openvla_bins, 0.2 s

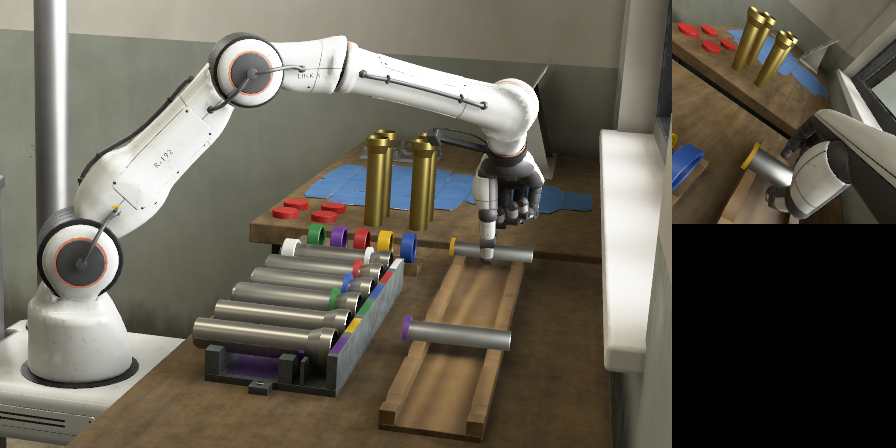R 263 37 1922, -4 96 26, 23 -25 94, 34, tips 21 28 177, 21 105 178, 9 62 105, -14 57 94, -30 55 84. Camera 495, 5 -97 -23

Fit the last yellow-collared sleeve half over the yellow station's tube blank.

128 131 129 128 128 128 63 128 128 128 128 128 128 128 128 128 128 128 128 128 128 128
